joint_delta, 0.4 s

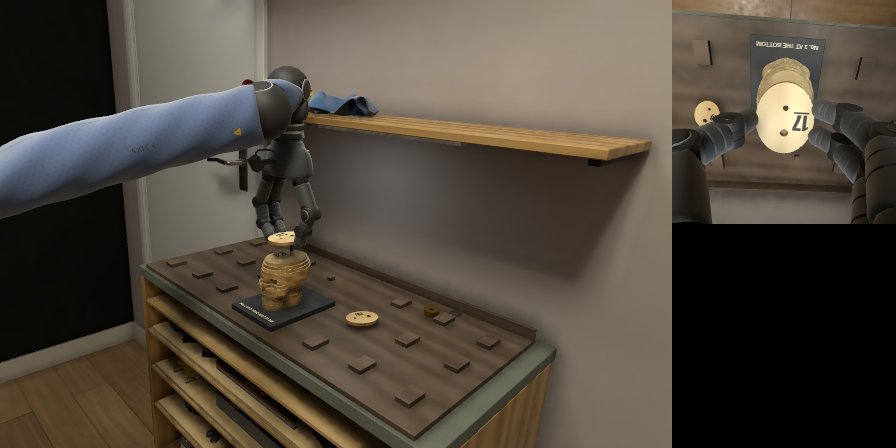R joints 37 3 25 73 -35 -111 -64, 907 -443 167, 2 1 -100, 25 97 1, 51, tips 0 -37 176, 15 36 178, -15 37 178. Torso joints 946. Base. Camera 199 -953 441, 83 48 -28, 51 -86 4

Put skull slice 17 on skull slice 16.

R498501497497500505502486t500514496i500489498m500489498 B500500500
